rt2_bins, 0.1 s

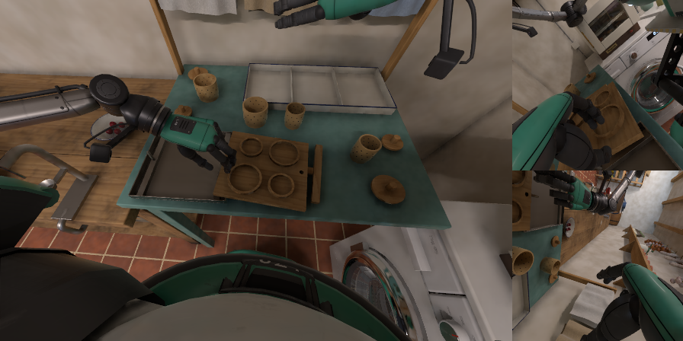R 505 10 297, 79 40 -47, -44 90 2, 96, tips 15 -12 123, 24 105 124, 6 106 125, -10 40 66, -21 39 60. L 309 160 71, 1 -30 -95, -2 95 -30, 33, tips 15 -23 124, 24 -71 125, 6 -71 126, -10 -40 66, -22 -39 60. Base. Head 12 54. Camera 108 26 428, 50 11 -86, 20 -98 -1

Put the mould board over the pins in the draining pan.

0 117 123 108 131 164 124 0 128 128 128 128 128 128 128 128 128 128 128 128 128 128 128 128 128 128 128 128 128 166 128 128 128 128 128 128 128 128 128 128 128 128 128 128 128 128 127 128 128 128
